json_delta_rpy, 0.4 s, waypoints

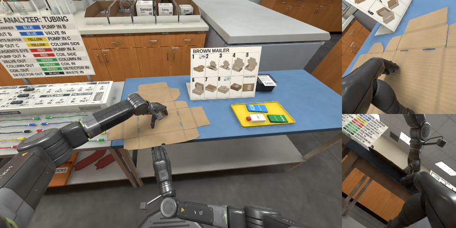R 391 54 732, 80 18 -57, 56 13 82, 96, tips 15 -12 123, 21 106 124, 4 106 125, -13 107 122, -28 104 102. L 576 34 815, 2 -1 -100, -78 62 -2, 96, tips 16 9 123, 21 -106 124, 4 -107 125, -12 -107 122, -28 -104 102. Base. Head -3 46. Camera 86 -3 1397, 67 -3 -74, -5 -100 0

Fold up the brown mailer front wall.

{"right": {"position": {"x": -1.1, "y": -2.9, "z": 15.5}, "thumb": {"thumb_x": -0.1, "thumb_y": 0.1, "thumb_z": 0.0}, "middle": {"middle_x": -0.2, "middle_y": 1.3, "middle_z": 0.5}, "ring": {"ring_x": 0.0, "ring_y": -0.1, "ring_z": 0.0}}, "left": {"position": {"x": -1.4, "y": 1.5, "z": -5.4}, "rotation": {"roll": 0.5, "pitch": 0.7, "yaw": 0.0}, "grip": 0.89, "thumb": {"thumb_x": 0.8, "thumb_y": -2.2, "thumb_z": 0.8}, "index": {"index_x": -0.1, "index_y": -0.1, "index_z": -0.4}, "middle": {"middle_x": -0.5, "middle_y": 5.8, "middle_z": 1.1}, "ring": {"ring_x": 0.1, "ring_y": 0.0, "ring_z": 0.0}, "little": {"little_x": 0.3, "little_y": 0.4, "little_z": 0.3}}, "base": {"forward": -0.1, "left": 0.0, "turn_left": 0.0}, "head": {"pan": -0.1, "tilt": -0.1}}
